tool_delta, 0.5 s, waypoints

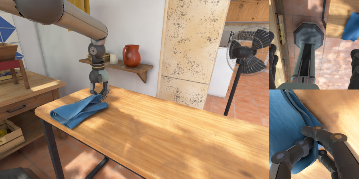R -165 325 658, 1 100 -1, 95 0 32, 0, tips 0 -8 145, 23 -11 141, 0 9 149, -23 -5 144. L -504 -153 847, 0 100 0, 85 0 -52, 126, tips 0 76 145, 23 -74 147, 0 -74 147, -23 -74 147. Camera 1154, 1 39 92, 100 -2 0

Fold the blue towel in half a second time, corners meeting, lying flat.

R497505503t500523487i500500500m500480491r500494497 L500500500500500500500
